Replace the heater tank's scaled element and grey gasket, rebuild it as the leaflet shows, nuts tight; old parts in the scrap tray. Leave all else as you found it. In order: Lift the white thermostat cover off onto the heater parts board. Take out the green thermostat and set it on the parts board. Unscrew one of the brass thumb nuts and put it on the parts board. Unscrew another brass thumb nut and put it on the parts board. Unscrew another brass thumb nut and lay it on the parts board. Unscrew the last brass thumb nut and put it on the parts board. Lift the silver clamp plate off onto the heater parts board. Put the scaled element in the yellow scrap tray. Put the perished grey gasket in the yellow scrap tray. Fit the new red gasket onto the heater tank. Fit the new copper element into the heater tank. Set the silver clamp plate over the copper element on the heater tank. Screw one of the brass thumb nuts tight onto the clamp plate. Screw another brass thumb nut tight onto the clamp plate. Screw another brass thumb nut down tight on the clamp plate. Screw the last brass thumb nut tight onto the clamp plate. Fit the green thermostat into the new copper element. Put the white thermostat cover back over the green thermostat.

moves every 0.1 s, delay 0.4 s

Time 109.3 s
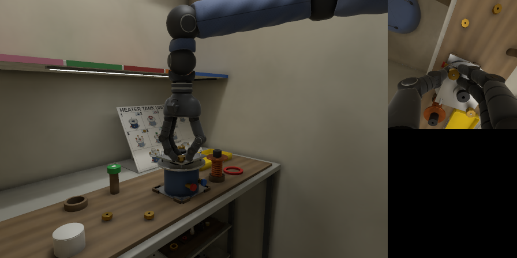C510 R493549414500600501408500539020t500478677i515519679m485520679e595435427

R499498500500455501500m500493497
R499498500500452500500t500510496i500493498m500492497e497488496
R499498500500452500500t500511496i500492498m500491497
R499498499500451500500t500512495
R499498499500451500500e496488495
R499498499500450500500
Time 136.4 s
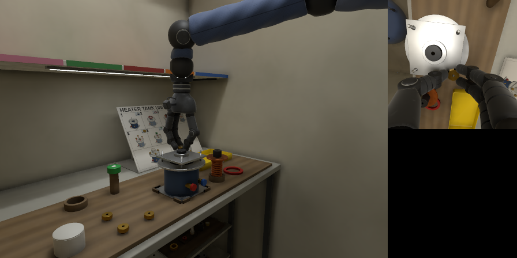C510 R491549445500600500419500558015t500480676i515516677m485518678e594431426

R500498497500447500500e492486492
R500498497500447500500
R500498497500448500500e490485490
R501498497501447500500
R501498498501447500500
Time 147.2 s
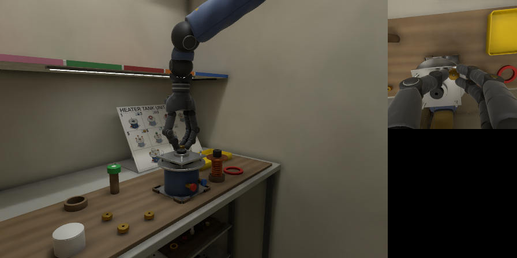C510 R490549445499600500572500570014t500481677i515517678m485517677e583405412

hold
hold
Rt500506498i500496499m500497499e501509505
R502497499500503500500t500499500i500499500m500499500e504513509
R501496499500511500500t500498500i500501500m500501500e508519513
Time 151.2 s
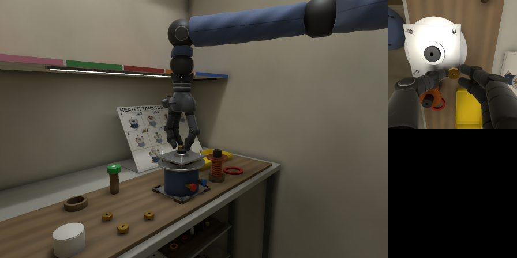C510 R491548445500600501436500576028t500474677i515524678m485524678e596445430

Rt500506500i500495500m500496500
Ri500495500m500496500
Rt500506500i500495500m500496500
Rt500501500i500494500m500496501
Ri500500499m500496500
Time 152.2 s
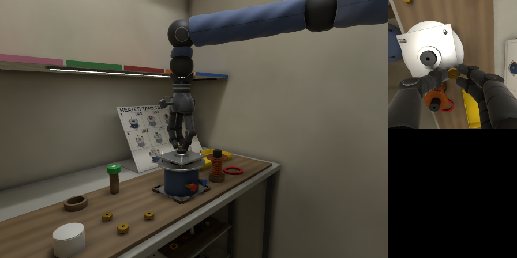C510 R491548445500600500445500584017t500479677i515519679m485518678e596442429

R500499498500482500500m500494498e497485496
R501498499500464500500i500492497e495478494
R501498499500454500500t500509496i500491497m500493498
R500498499500452500500t500511496i500490496m500492497e495490496
R500498499500452500500t500511495i500489496m500491496
R500498499500451500500e495488495
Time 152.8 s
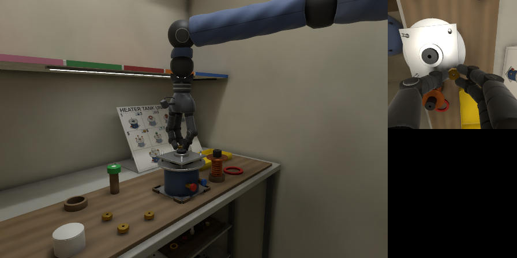C510 R491548445500600500431500572014t500481677i515518679m485517678e596439429

R500498499501451500500m500491497
R500498499501453500500
R500498499500456500500
R500498498500457500500
R500498498500454500500
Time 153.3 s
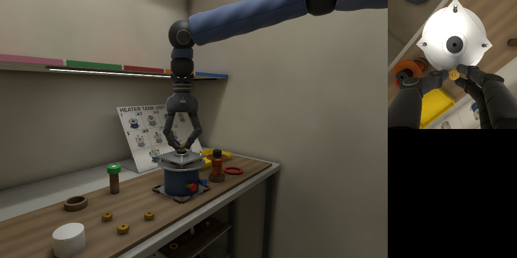C510 R491549446500600500400500490013t500481676i515518678m485516677e594431426

R500498498500451500500
R500498498500449500500e489486491
R500498498501450500500
R500498498501449500500
R500498498500447500500e489485489
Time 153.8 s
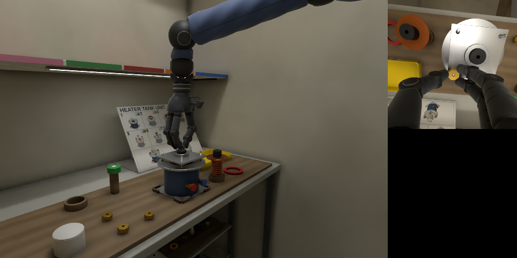C510 R491549446500600500443500418013t500481676i515517678m485516678e592425424

R500498498500446500500
R501498498501447500500
R501498498501446500500
R501498498500446500500e486485486
R501498498500449500500e488489488
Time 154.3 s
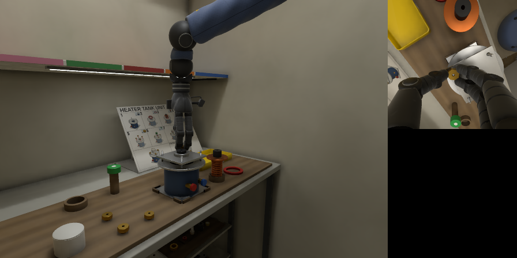C510 R490549446500600500536500407013t500480676i515517678m485516678e588415419

R501498498501451500500e493497495
R501498498501453500500e497503500
R501498498500453500500e498504501
R502498498500453500500e498504501
R502498498500454500500e498504501
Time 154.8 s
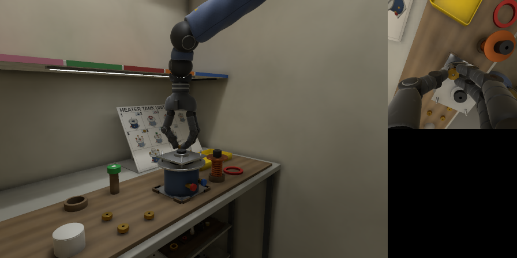C510 R490549445500600500598500479013t500480676i515517678m485515678e583406412

R502498498500454500500e498505501
R502498498500453500500e498505501
R502498498500453500500e498505501
R501498498500456500500e498506502
R501498499501471500500
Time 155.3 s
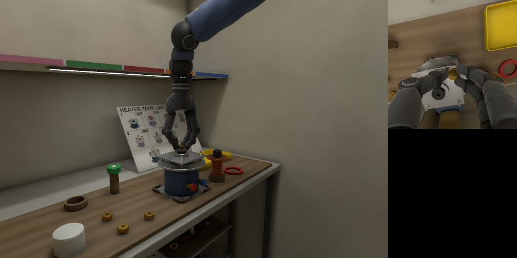C510 R490548445500600500578500562013t500480676i515517678m485515678e583405412

hold
R501498498500498500500
hold
R501498499500501500500
Rt500510497i500492498m500495498
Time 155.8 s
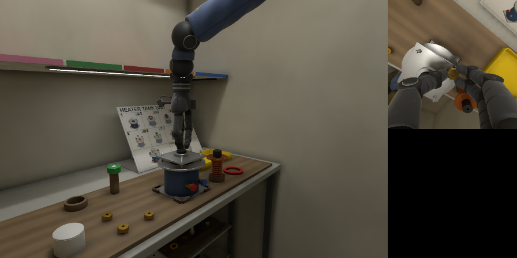C510 R491548445500600501520499598013t500480676i515517678m485515678e583404412

Rt500504499i500497499m500498499e499509504
R500497499500502500500t500499500i500501500m500501500e502512507
R500496499500510500500t500498500i500502500m500502500e506519512
R500496499500520500500t500497500i500503500m500503500e509528517
R500497499500533500500t500496500i500504500m500504500e508529516
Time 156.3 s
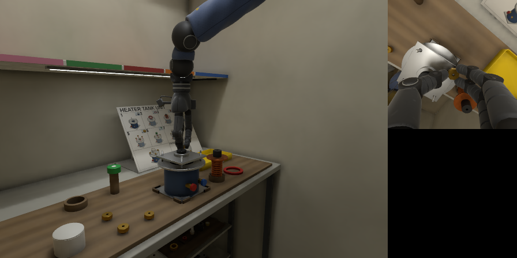C510 R491548445500600501519500598014t500480676i515517678m485516678e583404411

R500498498500546500500t500495500i500505500m500506500
R499499498500552500500
R499499499500552500500t500499500
R499499499500552500500
R500499499500552500500e499519506
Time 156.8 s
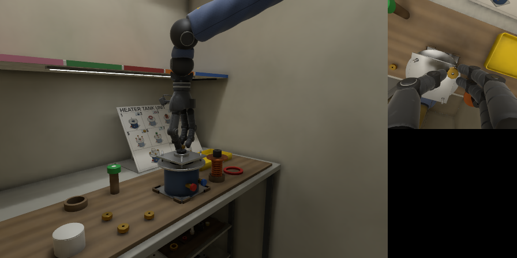C510 R491547445499600501555500584022t500476677i515521679m485520678e588413418

R500498500500549500500
R500498499500546500500
R500499499500542500500e496512502
R500499499500543500500
R500498499500547500500
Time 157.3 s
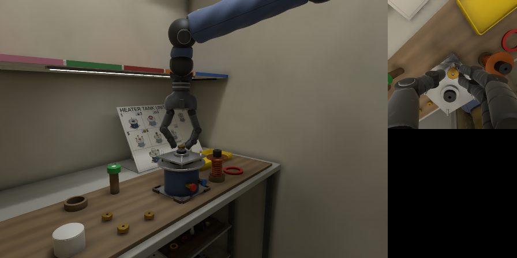C510 R491547445499600501600501501028t500474677i515524679m485524678e592423423

R501499499499549500500e500517504
R501499499499550500500
R501498499500550500500
R501498499500550499500
R501499498500549500500e497514502
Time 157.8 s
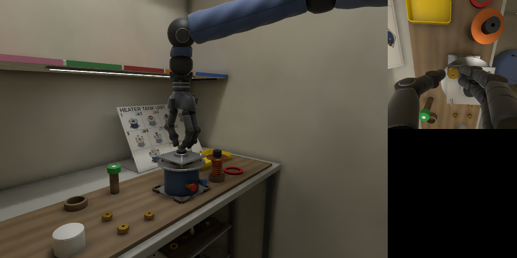C510 R491547446500600501566501425028t500474677i515524679m485524678e594430426

R501499498500548500500
R502499498500548500500
R501499498500549500500
R501498498500548500500
R500498498500548500500e498512501
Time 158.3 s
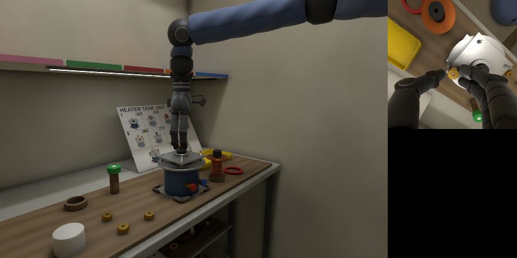C510 R491547446500600501479501402028t500474677i515524679m485524678e595437428

R500500497499544500500e497501499
R500502497499538500500e493489496
R501500498500526500500e494487496
R500498499501512500500
hold
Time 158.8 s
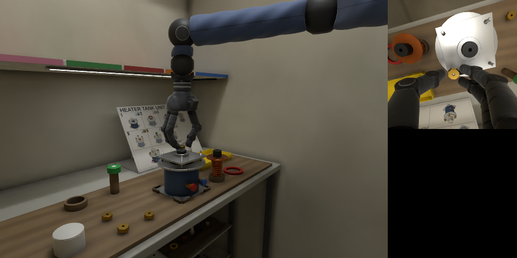C510 R491548446499600501410500457028t500474677i515524679m485524678e597444430

hold
Rt500501500i500498499m500499500
Rt500506500i500494499m500495500
hold
Rt500506500i500495500m500495500
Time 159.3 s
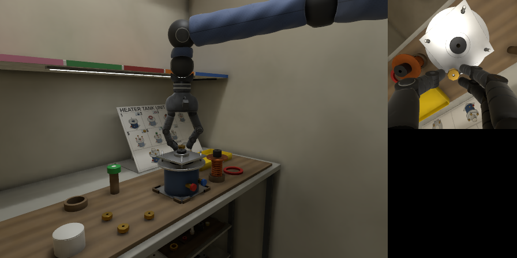C510 R491548446500600501401500487028t500474677i515524679m485524678e596439429

Rt500501500i500499500m500495500
Rt500502499m500499500
Rt500509497i500494498m500495498
Rt500516494i500489496m500490496
Rt500514495i500491497m500491497
R500498498500487500500i500490497m500491497e495489496
R500498498500468500500t500513495e492479493
R500498499500455500500t500515494i500489496m500489496
R500498499500450500500t500516493i500488495m500488495e492487494
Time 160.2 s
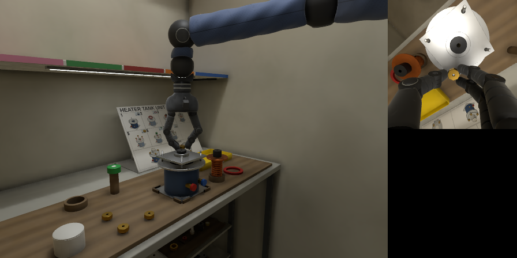C510 R491548446500600501401500487017t500480677i515519678m485518678e596439429

R500498498500450500500t500518492i500487495m500487495
R500498498501453500500
R500498498501456500500
R500497497500457500500t500517493
R500497497500454500500
